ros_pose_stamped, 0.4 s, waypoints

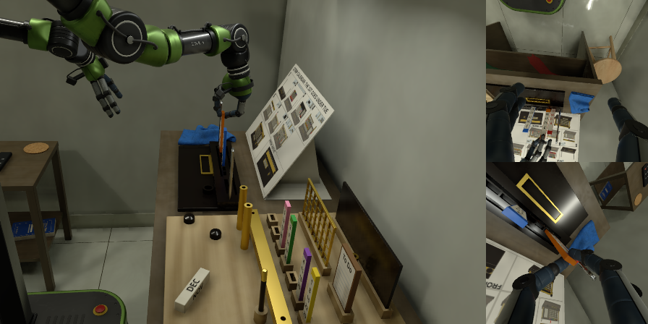R 557 221 960, -21 40 -89, -72 56 42, 13, tips 0 -5 144, 12 10 147, -12 38 147. L 232 296 959, 48 0 -88, 0 100 -1, 126, tips 0 72 146, 12 -71 147, -12 -71 147. Base. Camera 414 -915 1423, 16 86 -48, 99 -14 7
right_pose: {position: {x: 0.5572, y: 0.2207, z: 0.9600}, orientation: {x: 0.411, y: -0.882, z: -0.232, w: 0.009}}
right_gripper: {position: 0.0126}
right_thumb: {thumb_x: 0.0000, thumb_y: -0.0053, thumb_z: 0.1439}
right_index: {index_x: 0.0115, index_y: 0.0104, index_z: 0.1467}
right_middle: {middle_x: -0.0115, middle_y: 0.0383, middle_z: 0.1468}
left_pose: {position: {x: 0.2325, y: 0.2961, z: 0.9591}, orientation: {x: -0.003, y: 0.969, z: -0.002, w: 0.247}}
left_gripper: {position: 0.1256}
left_thumb: {thumb_x: 0.0000, thumb_y: 0.0719, thumb_z: 0.1455}
left_index: {index_x: 0.0115, index_y: -0.0710, index_z: 0.1467}
left_middle: {middle_x: -0.0115, middle_y: -0.0707, middle_z: 0.1465}
base: {forward: 0.0000, left: 0.0000, turn_left: 0.000}

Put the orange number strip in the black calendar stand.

right_pose: {position: {x: 0.5570, y: 0.2211, z: 0.9547}, orientation: {x: 0.411, y: -0.882, z: -0.231, w: 0.009}}
right_gripper: {position: 0.0001}
right_thumb: {thumb_x: 0.0000, thumb_y: 0.0055, thumb_z: 0.1386}
right_index: {index_x: 0.0115, index_y: -0.0044, index_z: 0.1404}
right_middle: {middle_x: -0.0115, middle_y: 0.0380, middle_z: 0.1468}
left_pose: {position: {x: 0.2324, y: 0.2959, z: 0.9592}, orientation: {x: -0.003, y: 0.969, z: -0.002, w: 0.247}}
left_gripper: {position: 0.1254}
left_thumb: {thumb_x: 0.0000, thumb_y: 0.0718, thumb_z: 0.1451}
left_index: {index_x: 0.0115, index_y: -0.0703, index_z: 0.1469}
left_middle: {middle_x: -0.0115, middle_y: -0.0705, middle_z: 0.1470}
base: {forward: 0.0000, left: 0.0001, turn_left: 0.000}
